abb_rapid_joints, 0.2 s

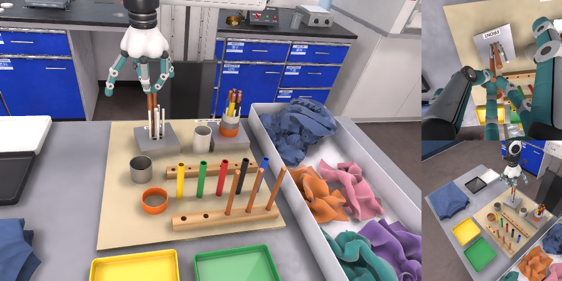R joints 27 26 137 5 18 -61, 373 -147 206, 0 3 -100, 87 50 2, 5, tips 0 -10 146, 89 -29 145, 7 10 147, -6 8 146, -90 -29 145. Torso joints 884. Camera 995 -156 548, -74 23 -63, 21 97 11
MoveAbsJ [26.6,25.9,136.6,5.4,18.2,-61.5], vmax, fine, tool0;
g_MoveTo 5.2;
Set_thumb [0.0,-10.0,146.0];
Set_index [89.4,-28.9,145.2];
Set_middle [7.4,10.1,146.6];
Set_ring [-5.6,7.5,146.1];
Set_little [-89.5,-29.0,144.7];
Set_torso [883.6];

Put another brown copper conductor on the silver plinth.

MoveAbsJ [26.4,26.1,136.8,5.5,17.8,-61.4], vmax, fine, tool0;
g_MoveTo 0.0;
Set_thumb [0.0,3.5,137.6];
Set_index [89.7,-29.6,145.0];
Set_middle [-1.6,-2.8,137.6];
Set_ring [2.3,-1.6,139.0];
Set_little [-89.3,-28.9,144.8];
